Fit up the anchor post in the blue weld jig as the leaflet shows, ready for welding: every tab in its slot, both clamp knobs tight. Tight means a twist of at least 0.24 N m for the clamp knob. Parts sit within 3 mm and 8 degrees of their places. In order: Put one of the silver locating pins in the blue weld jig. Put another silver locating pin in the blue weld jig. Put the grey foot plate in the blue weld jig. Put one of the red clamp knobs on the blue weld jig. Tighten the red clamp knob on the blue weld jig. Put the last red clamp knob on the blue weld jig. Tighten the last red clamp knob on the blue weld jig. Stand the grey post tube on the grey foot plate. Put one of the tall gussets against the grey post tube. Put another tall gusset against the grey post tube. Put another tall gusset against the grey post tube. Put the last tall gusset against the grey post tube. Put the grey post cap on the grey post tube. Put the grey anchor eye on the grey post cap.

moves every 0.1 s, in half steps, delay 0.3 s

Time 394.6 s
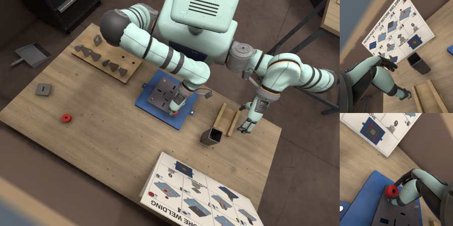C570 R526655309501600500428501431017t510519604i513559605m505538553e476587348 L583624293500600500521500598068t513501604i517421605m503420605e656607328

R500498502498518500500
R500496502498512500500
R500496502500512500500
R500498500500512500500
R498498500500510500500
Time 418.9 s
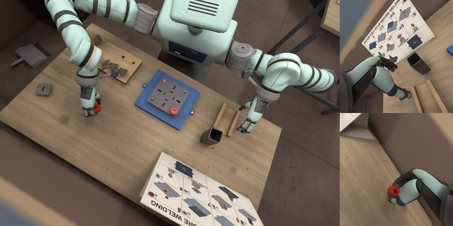C570 R454639305499600501479500402027t513521604i518559605m503561605e423597394 L583624293500600500521500598068t513501604i517421605m503420605e657607328

R570480512500480500500e516482478
R568480510500482498500
R560482508500482498500
R546486504500486500500
R530490504500492500500
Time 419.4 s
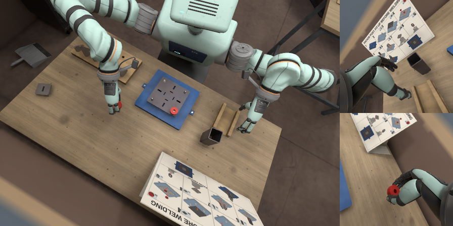C570 R474634307499600501499501400027t513521604i518559605m503561605e428592389 L583624293500600500521500598068t513501604i517421605m503420605e657607328

R514494504500496498500
R504496502
hold
hold
hold
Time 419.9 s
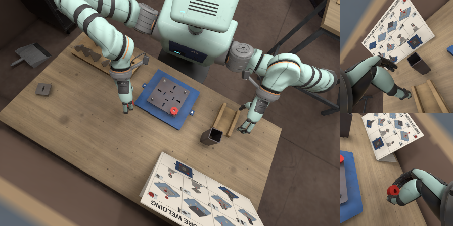C570 R482632308500600501506501400027t513521604i518559605m503561605e429590386 L583624293500600500521500598068t513501604i517421605m503420605e657607328

hold
hold
R498498504
hold
R498496502
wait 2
B496502495
B485507482
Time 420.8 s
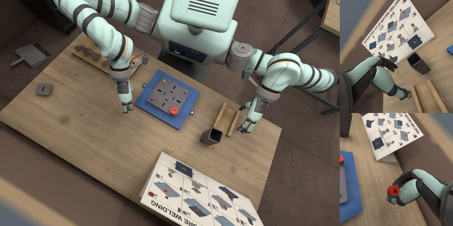C570 R481632308500600501506501400027t513521604i518559605m503561605e429590387 L583624293500600500521500598068t513501604i517421605m503420605e657607328

B471513467
B462518456
R508490512 B460519453
B465516460
B477510474
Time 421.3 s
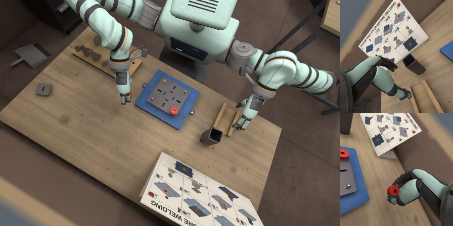C570 R479632324500600501497501400027t513521604i518559605m503561605e435590407 L579624300501600500530500595068t513501604i517421605m503420605e657607328

hold
hold
hold
hold
hold
